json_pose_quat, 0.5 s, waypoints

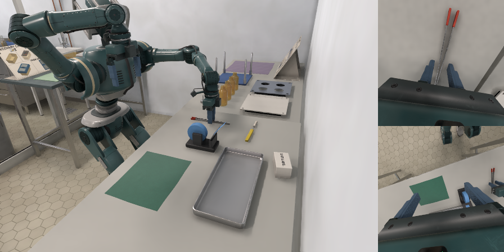R 390 -262 1186, 0 0 -100, 0 100 0, 110. L 564 78 894, 0 0 -100, -9 100 0, 32. Base. Camera 1008 -893 1440, -45 76 -48, 87 48 -5
{"right": {"position": [0.390, -0.262, 1.186], "rotation": [0.000, 0.000, 1.000, 0.000], "gripper": 0.110}, "left": {"position": [0.564, 0.078, 0.894], "rotation": [0.001, -0.043, 0.999, 0.001], "gripper": 0.032}, "base": [0.000, 0.000, 0.000]}

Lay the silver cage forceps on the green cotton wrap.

{"left": {"gripper": 0.023}}
